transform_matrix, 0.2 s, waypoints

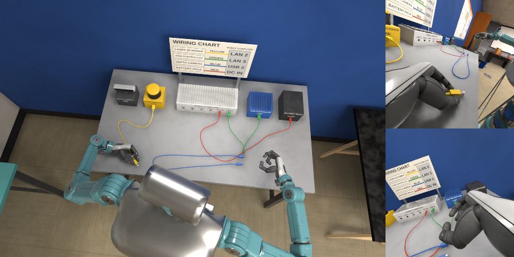R 449 -276 181, 15 85 -50, 99 -15 4, 8, tips 18 30 106, 18 64 108, 7 43 74. L 261 330 12, -44 -75 -50, -85 52 -3, 7, tips 16 -31 125, 15 -62 126, 6 -43 74. Base. Camera -32 -103 1434, 37 14 -92, 36 -93 1
right matrix: 0.044 0.988 0.151 0.449 0.503 -0.152 0.851 -0.276 0.863 0.039 -0.503 0.181; gripper: 0.008; thumb: 0.018 0.030 0.106; index: 0.018 0.064 0.108; middle: 0.007 0.043 0.074
left matrix: -0.286 -0.853 -0.436 0.261 -0.414 0.520 -0.747 0.330 0.864 -0.033 -0.502 0.012; gripper: 0.007; thumb: 0.016 -0.031 0.125; index: 0.015 -0.062 0.126; middle: 0.006 -0.043 0.074
base: 0.000 0.000 0.000

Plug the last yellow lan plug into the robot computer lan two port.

right gripper: 0.009
left matrix: -0.286 -0.854 -0.435 0.261 -0.413 0.520 -0.748 0.330 0.864 -0.034 -0.502 0.012; gripper: 0.000; thumb: 0.015 -0.037 0.125; index: 0.016 -0.055 0.126; middle: 0.006 -0.044 0.073
base: 0.000 -0.001 0.000
